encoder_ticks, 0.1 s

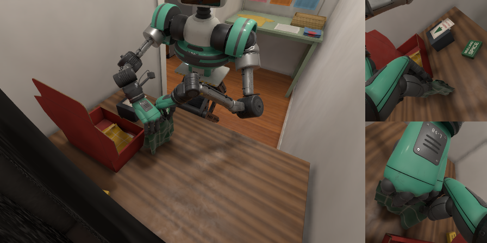R joints 66 11 -48 77 70 -81 -32, 533 61 162, 1 0 -100, 15 99 0, 0, tips 16 36 125, 21 51 126, 5 49 125, -13 47 121, -28 49 109. L joints 45 29 -30 109 72 -93 -31, 448 64 163, 1 0 -100, -14 99 0, 0, tips 14 -38 125, 22 -52 126, 4 -51 126, -13 -49 123, -27 -49 109. Torso joints 260. Base. Camera 909 396 694, -62 -34 -70, -51 86 4
2799,2172,1498,2928,2845,1125,1681,0,16,36,125,21,51,126,5,49,125,-13,47,121,-28,49,109,2561,2377,1705,3290,2870,994,1691,0,14,-38,125,22,-52,126,4,-51,126,-13,-49,123,-27,-49,109,260,0,0,2048

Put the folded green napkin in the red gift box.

2799,2172,1498,2926,2845,1125,1679,0,16,48,121,20,43,123,5,46,123,-13,47,121,-28,49,109,2560,2378,1705,3291,2869,994,1692,0,16,-52,121,21,-44,123,4,-45,124,-12,-48,122,-28,-49,109,260,0,0,2048
